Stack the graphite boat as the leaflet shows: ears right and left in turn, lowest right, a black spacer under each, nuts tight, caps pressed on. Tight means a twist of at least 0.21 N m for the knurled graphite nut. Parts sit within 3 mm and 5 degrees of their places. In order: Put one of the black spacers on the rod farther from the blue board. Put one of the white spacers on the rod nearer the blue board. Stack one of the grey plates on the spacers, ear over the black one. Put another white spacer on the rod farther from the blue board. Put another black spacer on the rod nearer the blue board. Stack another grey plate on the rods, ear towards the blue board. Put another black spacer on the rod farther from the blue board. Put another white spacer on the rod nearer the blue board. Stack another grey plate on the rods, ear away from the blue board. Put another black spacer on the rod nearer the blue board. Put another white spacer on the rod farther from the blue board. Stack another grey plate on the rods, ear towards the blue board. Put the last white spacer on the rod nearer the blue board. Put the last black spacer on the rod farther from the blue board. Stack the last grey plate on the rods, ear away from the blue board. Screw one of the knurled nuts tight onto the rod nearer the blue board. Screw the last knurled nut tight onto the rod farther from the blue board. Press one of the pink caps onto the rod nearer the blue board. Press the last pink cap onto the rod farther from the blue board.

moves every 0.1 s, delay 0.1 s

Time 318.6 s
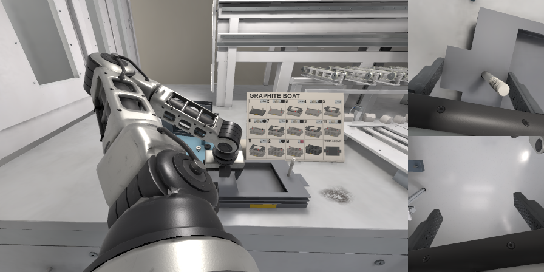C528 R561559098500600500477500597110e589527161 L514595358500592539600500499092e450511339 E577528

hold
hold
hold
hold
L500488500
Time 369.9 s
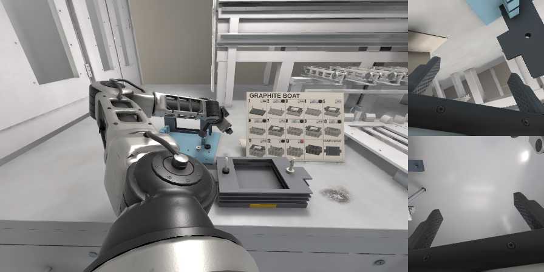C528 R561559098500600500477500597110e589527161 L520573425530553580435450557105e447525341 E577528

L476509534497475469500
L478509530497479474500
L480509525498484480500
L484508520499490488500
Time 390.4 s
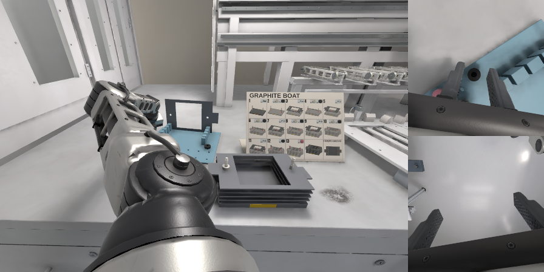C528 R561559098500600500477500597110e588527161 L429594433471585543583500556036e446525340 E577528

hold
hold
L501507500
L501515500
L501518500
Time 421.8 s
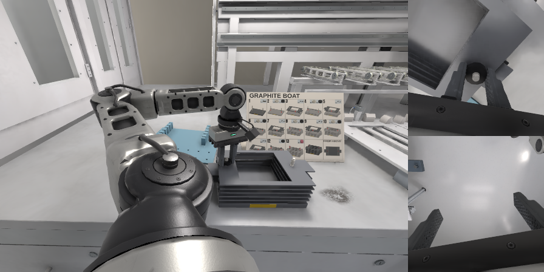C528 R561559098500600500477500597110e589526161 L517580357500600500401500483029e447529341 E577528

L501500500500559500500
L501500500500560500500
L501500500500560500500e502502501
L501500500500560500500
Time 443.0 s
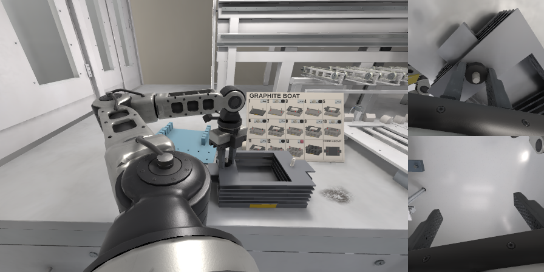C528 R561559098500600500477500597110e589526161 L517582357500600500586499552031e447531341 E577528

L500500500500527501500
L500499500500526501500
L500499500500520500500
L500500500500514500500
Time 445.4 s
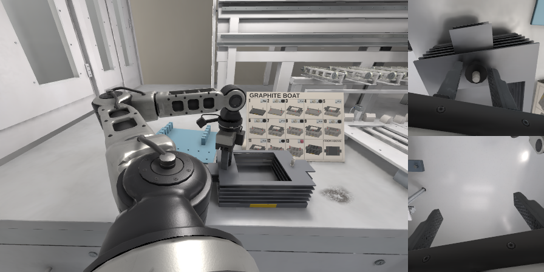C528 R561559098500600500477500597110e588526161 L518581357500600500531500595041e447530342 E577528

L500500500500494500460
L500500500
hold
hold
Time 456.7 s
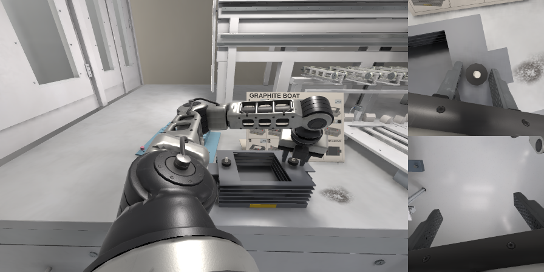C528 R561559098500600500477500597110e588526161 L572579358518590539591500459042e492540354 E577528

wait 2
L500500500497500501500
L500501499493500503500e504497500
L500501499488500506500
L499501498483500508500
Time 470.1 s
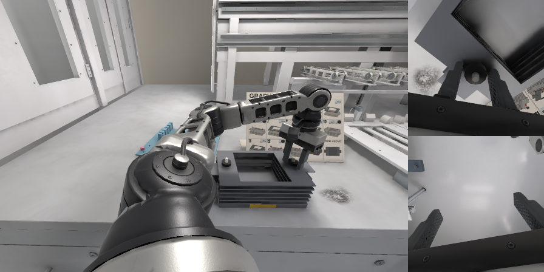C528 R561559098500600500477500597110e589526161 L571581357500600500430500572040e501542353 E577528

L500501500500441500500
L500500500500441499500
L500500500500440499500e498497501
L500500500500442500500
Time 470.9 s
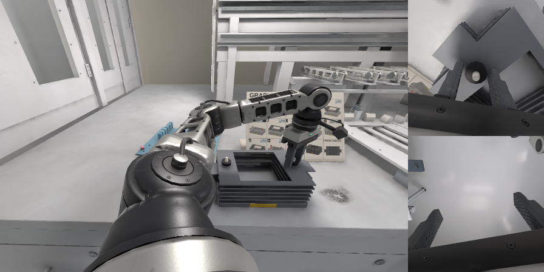C528 R561559098500600500477500597110e588526161 L571580357500600500416500446031e501541353 E577528

L500500500500541500500
L500500500500554500500
L500500499500559500500
L500500499500559500500
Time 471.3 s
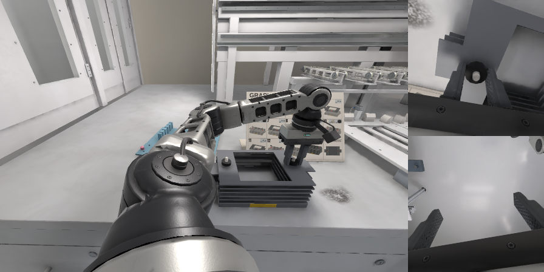C528 R561559098500600500477500597110e588526161 L571580357500600500400500507031e501541353 E577528

L499500499500559500500
L499500500500560501500e499498500
L499500500500560501500
L499500500500560501500
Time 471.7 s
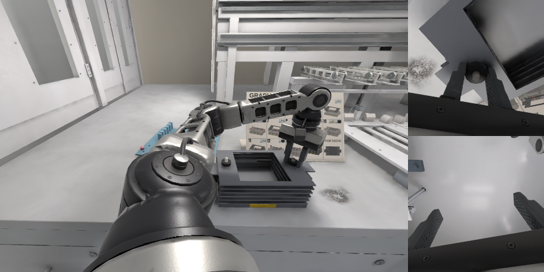C528 R561559098500600500477500597110e588526161 L571581357500600500442500582031e501542353 E577528

L499500500500560501500
L499500500500559500500
L499500500500559500500e499495501
L499500501500560501500
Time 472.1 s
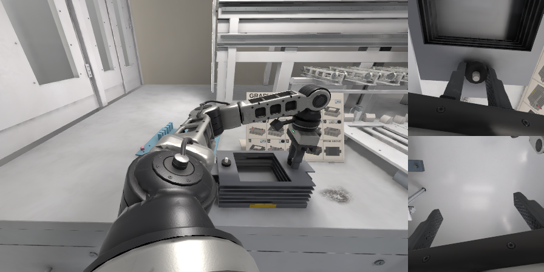C528 R561559098500600500477500597110e588526161 L572581357501600500527500596031e501542353 E577528

L499500501500560500500
L499500501501559500500
L499500501501559500500
L499500501500560500500
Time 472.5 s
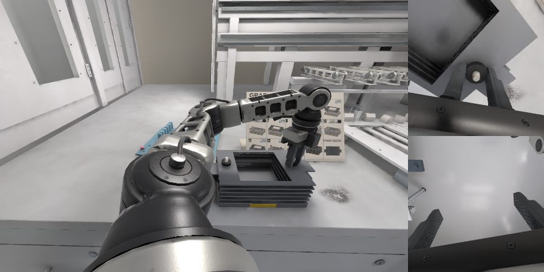C528 R561559098500600500477500597110e588526161 L571580357500600500592500540031e501540354 E577528

L499500501500560500500
L499500501501559500500
L500500501501559500500
L500500501500558500500
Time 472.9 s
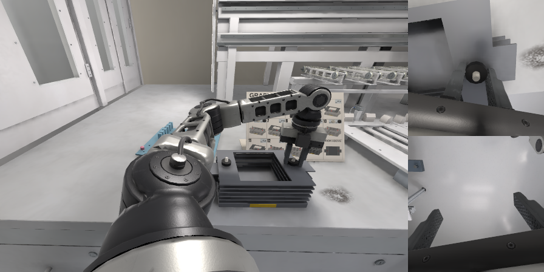C528 R561559098500600500477500597110e588526161 L571580357500600500589500454031e501540353 E577528

L500500501500547500500e499497500
L500500501500534500500
L500500501500519500500
hold
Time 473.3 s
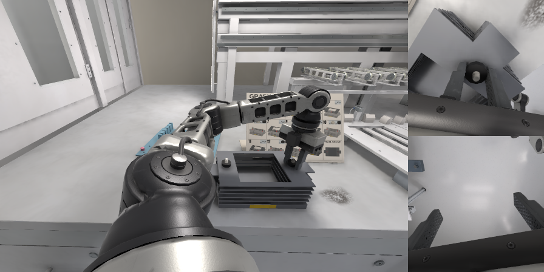C528 R561560098500600500477500597110e589527161 L571581357500600500545500411031e501541353 E577528

hold
hold
L500500501500487500514
L500500501500473500509
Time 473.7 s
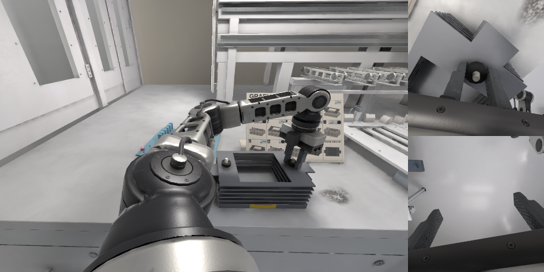C528 R561560098500600500477500597110e589527161 L571581357500600500544500410031e501541354 E577528

L500500501500458500500
L501500499500447500500
L501500499500441500500
L500500500500440500500e499497501
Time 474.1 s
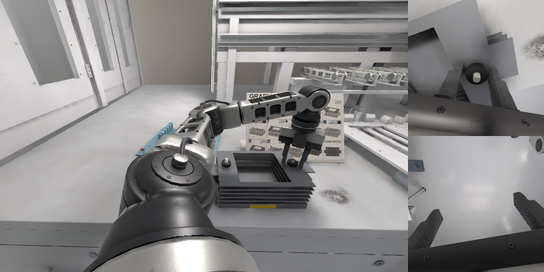C528 R561560098500600500477500597110e589527161 L571581357500600500590500457040e501541353 E577528

L500500500500441500500
L500499500500441500500
L500500500500440500500
L500501500500440500500
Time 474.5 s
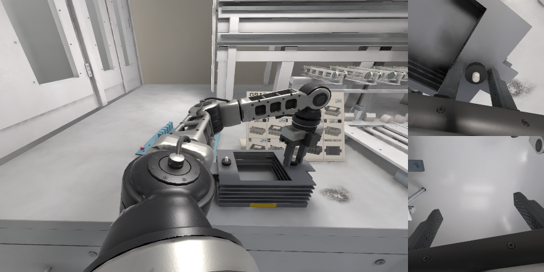C528 R561558098500600500477500597110e588526161 L571580357500600500590500543040e501540354 E577528

L500500500500441500500
L500500500500441500500
L500500500500441500500
L500500500500440500500
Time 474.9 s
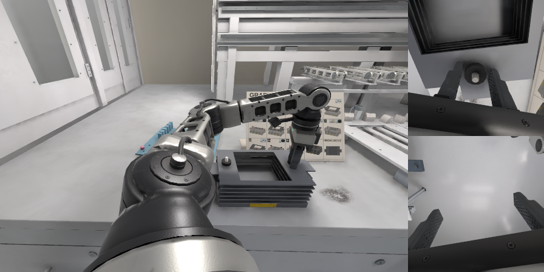C528 R561559098500600500477500597110e588526161 L571580357500600500523500597040e501541353 E577528

L500500500500440500500
L500500500500441500500e500498500
L500500500500441500500
L500500500500440500500
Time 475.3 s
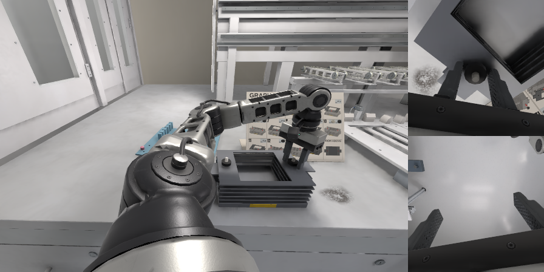C528 R561559098500600500477500597110e588527161 L571581357500600500440500580040e501542353 E577528

L500500500500440500500
L500500500500441500500
L500500500500441500500
L500500500500443500500e499499500
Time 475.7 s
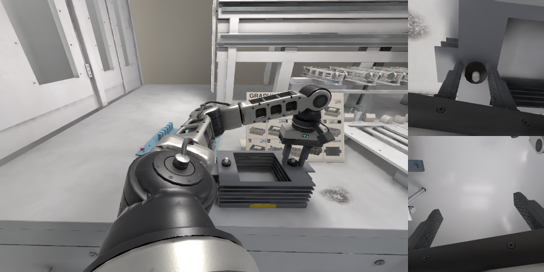C528 R561559098500600500477500597110e589526161 L571581357500600500400500503040e501542353 E577528

L500500500500453499500
L500500500500468499460
L499501500500494500500
L500500500500519500500
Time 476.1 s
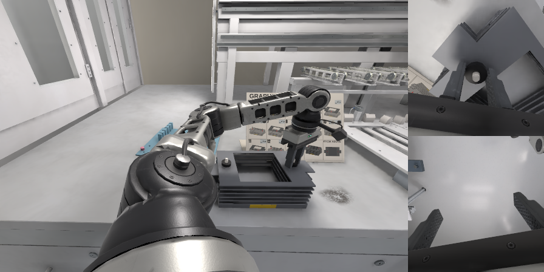C528 R561560098500600500477500597110e589527161 L571581357500600500414500450031e501542353 E577528

L500500500500540500500
L500500500500553500500
L500500500500559500500
L500500500500560500500
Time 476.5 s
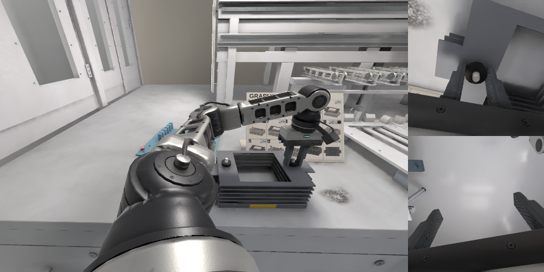C528 R561560098500600500477500597110e588527161 L571581357500600500400500507031e501543353 E577528

L499500500500559500500e499496501
L499500500500559500500
L499500500500560500500
L499500500500560500500
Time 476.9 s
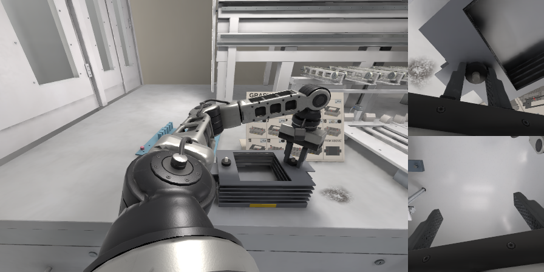C528 R561559098500600500477500597110e588526161 L571580357500600500443500582031e501541353 E577528

L499500500500560500500
L499500500500559500500
L499500500500559500500
L499500501500560500500
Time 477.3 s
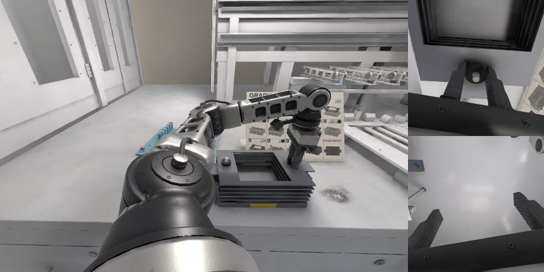C528 R561559098500600500477500597110e588526161 L571581357500600500527500596031e501541353 E577528

L499500501500560500500e498495501
L499500501500559500500
L499500501500559500500
L499500501500560500500
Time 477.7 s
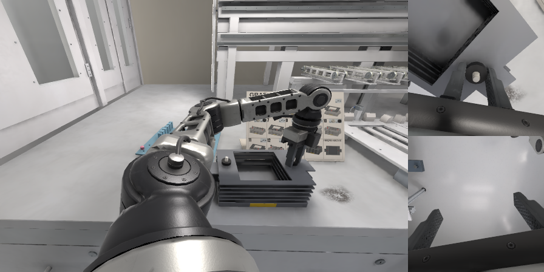C528 R561558098500600500477500597110e588526161 L571580357500600500592500539031e501540354 E577528

L499500501500560500500
L499500501500560500500
L500500501500559500500
L500500501500557500500
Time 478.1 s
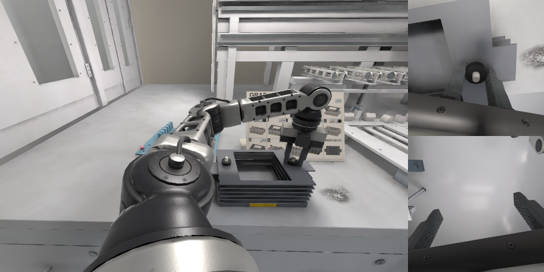C528 R561558098500600500477500597110e588526161 L571580357500600500588500453031e501540354 E577528

L500500501500547500500
L500500501500535500500
L500500501500519500500
hold
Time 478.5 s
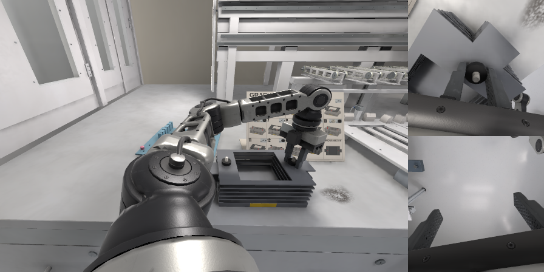C528 R561559098500600500477500597110e588526161 L571580357500600500544500410031e501540354 E577528

hold
L500500501500487500515e499497500
L500500501500473500510
L500500500500458499500
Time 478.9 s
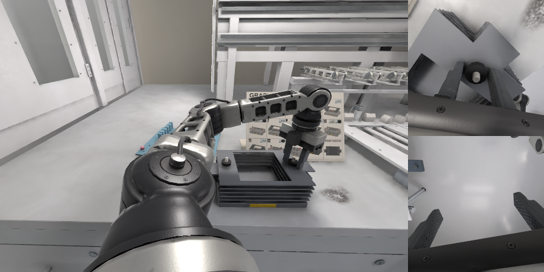C528 R561559098500600500477500597110e588527161 L571581357500600500553500415046e501541353 E577528

L500501499500447500500
L500500500500442500500
L500500500500440500500
L500500500500440500505
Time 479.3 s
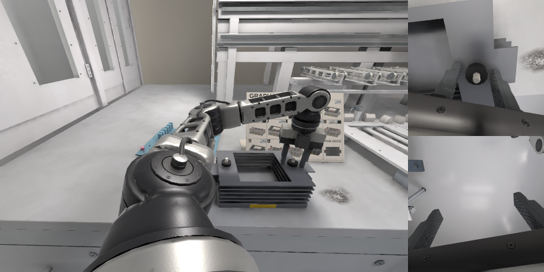C528 R561559098500600500477500597110e588527161 L571581357500600500597500478041e501541353 E577528

L500500499500441500500e501499500
L501500500500441500500
L500500500500440500500
L500500500500440500500
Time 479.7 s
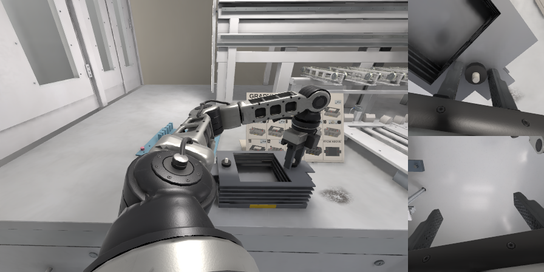C528 R561560098500600500477500597110e589527161 L571581357500600500579500562041e501541353 E577528

L500500500500441500500e499497501
L500500500500441500500
L500499500500440500500
L500500500500440500500
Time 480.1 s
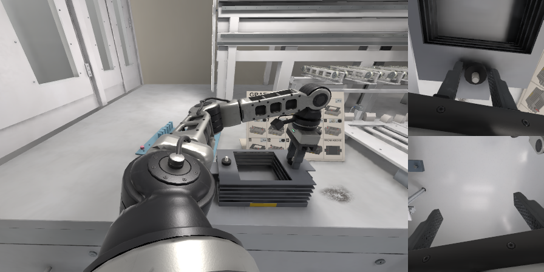C528 R561558098500600500477500597110e588526161 L571580357500600500502500600041e501540354 E577528

L500501500500441500500
L500500500500441500500
L500500500500441500500
L500500500500440500500
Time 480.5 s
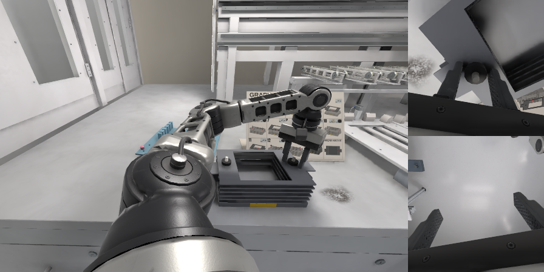C528 R561558098500600500477500597110e588526161 L571580357500600500424500565041e501541353 E577528

L500500500500440500500
L500500500500441500500
L500500500500443500500e499498500
L500500500500453500500
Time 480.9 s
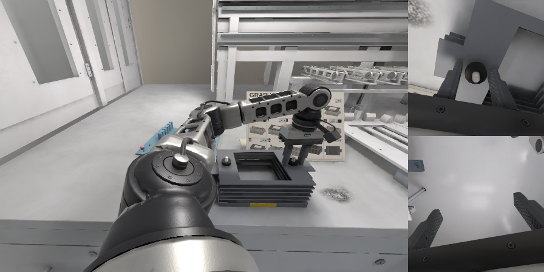C528 R561558098500600500477500597110e588526161 L571580357500600500402500482041e501542353 E577528

L500500500500468500460
L500501500500494500500
L500500500500519500500
L500500500500540500500
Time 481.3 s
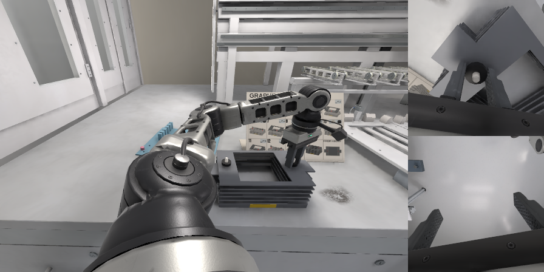C528 R561559098500600500477500597110e589526161 L571581357500600500411500454030e501542353 E577528

L500500500500553500500
L500500500500559500500
L500500500500560500500
L500500500500560500500
